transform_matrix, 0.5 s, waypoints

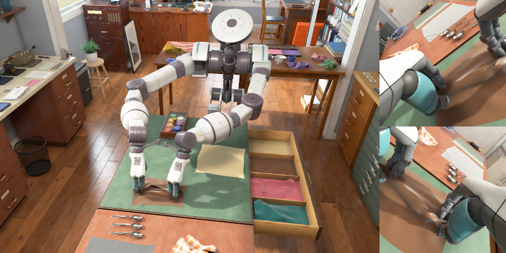R 984 -369 820, 0 0 -100, 99 12 0, 14, tips 22 42 152, 30 75 154, 6 78 154. L 995 -200 819, 1 0 -100, -100 10 -1, 6, tips 22 -48 151, 30 -73 153, 6 -76 154. Base. Camera 1984 13 1849, -83 -12 -55, -14 99 0
right matrix: -0.117 0.993 0.004 0.984 0.993 0.117 -0.005 -0.369 -0.005 0.003 -1.000 0.820; gripper: 0.014; thumb: 0.022 0.042 0.152; index: 0.030 0.075 0.154; middle: 0.006 0.078 0.154
left matrix: -0.097 -0.995 0.011 0.995 -0.995 0.097 0.003 -0.200 -0.004 -0.011 -1.000 0.819; gripper: 0.006; thumb: 0.022 -0.048 0.151; index: 0.030 -0.073 0.153; middle: 0.006 -0.076 0.154
base: 0.000 0.000 0.000

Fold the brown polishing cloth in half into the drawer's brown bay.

right matrix: -0.118 0.993 -0.004 0.985 0.993 0.118 -0.007 -0.369 -0.006 -0.005 -1.000 0.817; gripper: 0.000; thumb: 0.024 0.061 0.146; index: 0.030 0.064 0.150; middle: 0.006 0.070 0.152
left matrix: -0.098 -0.995 0.001 0.993 -0.995 0.098 0.004 -0.200 -0.004 0.000 -1.000 0.815; gripper: 0.015; thumb: 0.021 -0.041 0.153; index: 0.030 -0.075 0.154; middle: 0.006 -0.076 0.155
